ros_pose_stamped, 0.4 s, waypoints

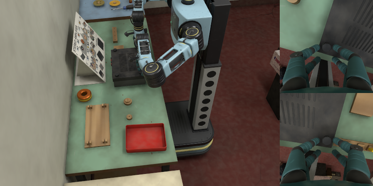R 308 -136 918, 0 0 -100, 19 -98 0, 32, tips 18 -24 131, 19 24 131, -19 23 131, -19 -23 131. L 308 99 919, 0 0 -100, 33 -94 0, 31, tips 19 23 131, 19 -24 131, -19 -23 131, -19 23 131. Base. Camera 413 1321 2030, -4 -68 -73, -99 10 -4
right_pose: {position: {x: 0.3075, y: -0.1359, z: 0.9184}, orientation: {x: 0.995, y: 0.098, z: 0.000, w: 0.000}}
right_gripper: {position: 0.0316}
right_thumb: {thumb_x: 0.0183, thumb_y: -0.0239, thumb_z: 0.1313}
right_index: {index_x: 0.0186, index_y: 0.0238, index_z: 0.1310}
right_middle: {middle_x: -0.0186, middle_y: 0.0229, middle_z: 0.1309}
right_ring: {ring_x: -0.0186, ring_y: -0.0229, ring_z: 0.1309}
left_pose: {position: {x: 0.3076, y: 0.0985, z: 0.9190}, orientation: {x: 0.986, y: 0.169, z: 0.001, w: 0.001}}
left_gripper: {position: 0.0310}
left_thumb: {thumb_x: 0.0185, thumb_y: 0.0234, thumb_z: 0.1315}
left_index: {index_x: 0.0186, index_y: -0.0238, index_z: 0.1311}
left_middle: {middle_x: -0.0186, middle_y: -0.0234, middle_z: 0.1308}
left_ring: {ring_x: -0.0186, ring_y: 0.0234, ring_z: 0.1308}
base: {forward: 0.0000, left: 0.0000, turn_left: 0.000}

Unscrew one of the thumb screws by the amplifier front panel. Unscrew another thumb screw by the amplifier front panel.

right_pose: {position: {x: 0.3071, y: -0.1362, z: 0.9178}, orientation: {x: 0.995, y: 0.101, z: -0.001, w: 0.000}}
right_gripper: {position: 0.0207}
right_thumb: {thumb_x: 0.0183, thumb_y: -0.0180, thumb_z: 0.1313}
right_index: {index_x: 0.0186, index_y: 0.0189, index_z: 0.1310}
right_middle: {middle_x: -0.0186, middle_y: 0.0189, middle_z: 0.1309}
right_ring: {ring_x: -0.0186, ring_y: -0.0189, ring_z: 0.1309}
left_pose: {position: {x: 0.3076, y: 0.0988, z: 0.9186}, orientation: {x: 0.985, y: 0.173, z: 0.000, w: 0.000}}
left_gripper: {position: 0.0197}
left_thumb: {thumb_x: 0.0185, thumb_y: 0.0174, thumb_z: 0.1315}
left_index: {index_x: 0.0186, index_y: -0.0188, index_z: 0.1311}
left_middle: {middle_x: -0.0186, middle_y: -0.0194, middle_z: 0.1308}
left_ring: {ring_x: -0.0186, ring_y: 0.0194, ring_z: 0.1308}
base: {forward: -0.0001, left: 0.0000, turn_left: 0.000}
